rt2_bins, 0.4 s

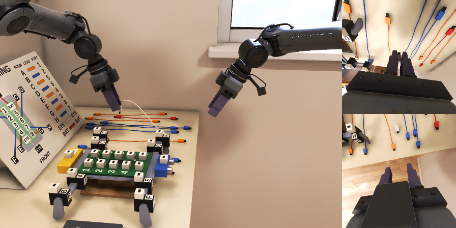R 378 0 115, 0 50 -86, 100 0 0, 41. L 383 319 109, 1 -36 -93, 100 1 0, 13. Base. Camera -608 13 504, 92 11 -38, 12 -99 0

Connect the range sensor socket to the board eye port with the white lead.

0 128 128 128 128 128 128 143 128 97 166 102 128 129 254 128 128 128
